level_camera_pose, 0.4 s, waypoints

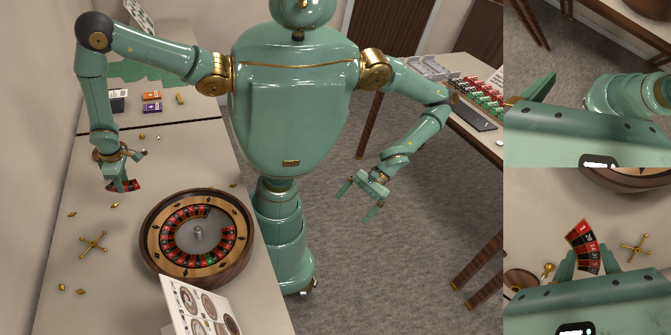R -410 783 742, 0 100 0, 8 0 -100, 45. L 358 828 694, -54 77 -34, -53 0 85, 110. Base. Camera 1754, 2 68 73, 100 -3 0
R397696435500600500508500400045 L590707423446577466447500585110 B500500500

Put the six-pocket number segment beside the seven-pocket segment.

R415696428500600500549500413035
